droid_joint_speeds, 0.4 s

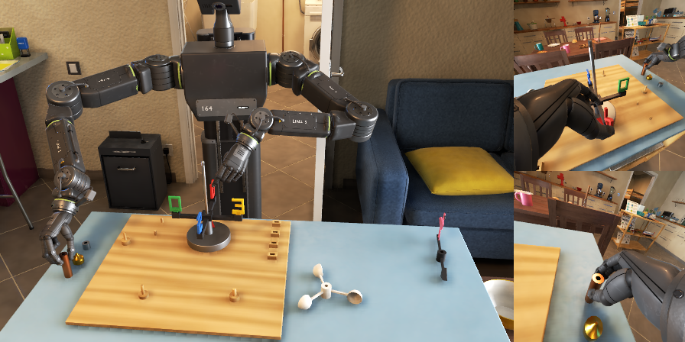R joints 83 63 -111 85 31 -31 112, 629 -401 53, 36 28 -89, 77 -63 12, 16, tips 14 25 104, 20 54 105, 6 53 105, -9 36 48, -18 35 43. L joints 67 41 -80 131 37 -60 100, 427 -24 158, -8 -59 -81, -99 13 0, 28, tips 13 -11 105, 12 -68 105, 5 -36 62, -9 -34 55, -18 -33 50. Torso joints 721. Base. Camera 1603 70 797, -88 1 -47, 3 100 -2

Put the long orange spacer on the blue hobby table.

[0.11, 0.08, -0.01, 0.10, 0.13, -0.05, -0.13, 0.61, -0.001, -0.019, 0.000, 0.000, 0.018, 0.000, 0.000, 0.021, 0.000, 0.001, 0.002, 0.006, -0.001, -0.001, 0.006, -0.09, -0.06, -0.03, -0.05, -0.12, 0.01, 0.02, 0.79, 0.000, -0.017, 0.000, 0.000, 0.017, 0.000, 0.000, 0.000, 0.000, 0.000, 0.000, 0.000, 0.000, 0.000, 0.000, 0.000, 0.000, 0.000, 0.000]
